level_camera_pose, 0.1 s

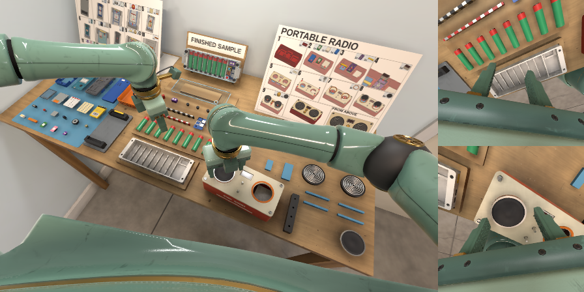R 20 542 255, 1 100 1, 96 -1 26, 75. L -178 497 395, 0 100 1, 47 1 -88, 50. Base. Camera 637, 0 85 52, 100 0 0
R505635314501600501596499526075 L455624349500600501547501412050 B500500500

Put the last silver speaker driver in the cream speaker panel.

R513633309501600501598499518075 L456624349
